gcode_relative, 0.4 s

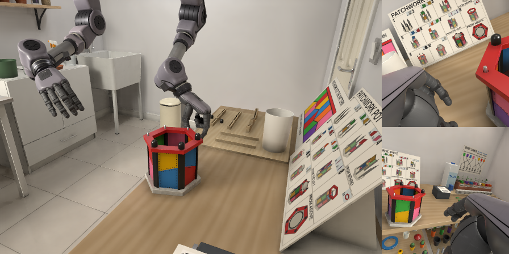R 349 12 182, -16 43 -89, 64 73 24, 96, tips 15 -12 123, 26 105 124, 5 106 125, -16 106 122, -40 102 103. L 178 328 87, 20 2 -98, 12 -99 0, 14, tips 15 -26 124, 22 -67 125, 5 -44 74, -11 -40 66, -27 -37 59. Base. Camera 865 594 426, -85 -35 -39, -39 92 2

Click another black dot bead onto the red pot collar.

T2 G91 G1 X19.7 Y-29.3 Z-21.9 A0.1 B-0.1 C2.5 S14.3
